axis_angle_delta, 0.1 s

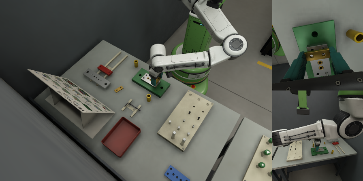R 609 51 78, 0 0 -100, 100 1 0, 56. Base. Camera 1155 396 993, -38 -37 -85, -62 79 -6

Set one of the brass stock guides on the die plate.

position: -0.1 0.0 -0.5; rotation: -0.26 0.94 -0.23 0.2; gripper: 4.2
base: 0.0 0.0 0.0
